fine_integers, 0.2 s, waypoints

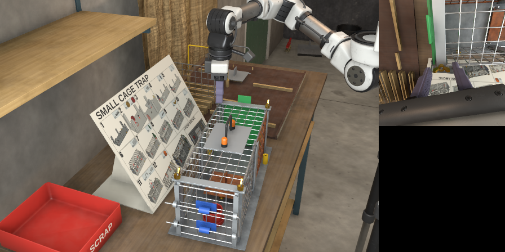R 634 192 181, 0 0 -100, -29 96 0, 43. Base. Camera 258 1240 732, 36 -78 -51, -91 -40 -2
63400,19215,18066,-4613,31064,32,4271,0,0,0

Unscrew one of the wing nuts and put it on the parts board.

63400,19216,18066,-1751,31354,30,4271,-2,1,0
